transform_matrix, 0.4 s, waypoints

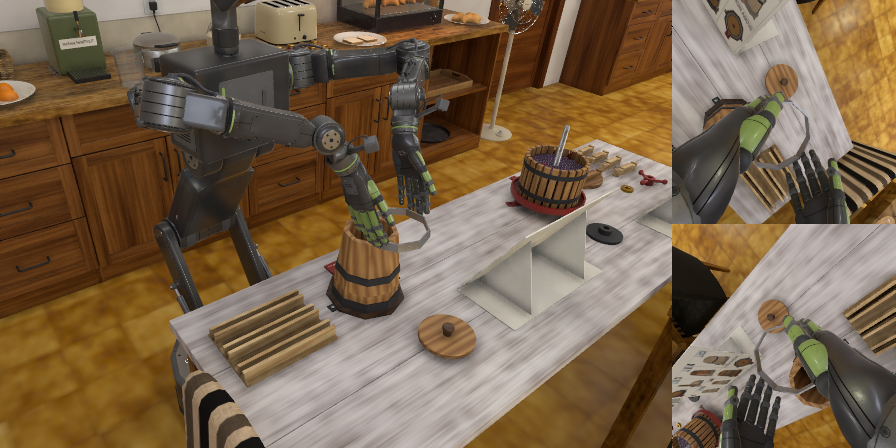R 542 53 1097, 14 91 -39, 35 -41 -84, 30, tips 56 104 74, 27 143 96, 5 153 102, -18 145 98, -40 123 85. L 539 81 1101, 27 -87 -40, -33 -48 81, 30, tips 55 -104 75, 27 -144 97, 4 -154 102, -18 -146 97, -40 -123 85. Base. Camera 1144 -749 1679, -58 60 -55, 70 71 4
right matrix: 0.925 0.353 0.138 0.542 0.021 -0.413 0.911 0.053 0.378 -0.840 -0.389 1.097; gripper: 0.030; thumb: 0.056 0.104 0.074; index: 0.027 0.143 0.096; middle: 0.005 0.153 0.102; ring: -0.018 0.145 0.098; little: -0.040 0.123 0.085
left matrix: 0.904 -0.328 0.273 0.539 0.089 -0.480 -0.873 0.081 0.417 0.814 -0.405 1.101; gripper: 0.030; thumb: 0.055 -0.104 0.075; index: 0.027 -0.144 0.097; middle: 0.004 -0.154 0.102; ring: -0.018 -0.146 0.097; little: -0.040 -0.123 0.085
base: 0.000 0.000 0.000

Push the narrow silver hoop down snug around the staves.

right matrix: 0.926 0.358 0.121 0.539 0.009 -0.340 0.940 0.068 0.378 -0.869 -0.318 1.102; gripper: 0.015; index: 0.027 0.144 0.097; middle: -0.002 0.134 0.118; ring: -0.012 0.130 0.112; little: -0.040 0.123 0.086
left matrix: 0.903 -0.344 0.257 0.537 0.102 -0.409 -0.907 0.066 0.417 0.845 -0.334 1.104; gripper: 0.015; index: 0.027 -0.143 0.097; middle: 0.003 -0.139 0.116; ring: -0.017 -0.124 0.115
base: -0.014 0.006 -0.002
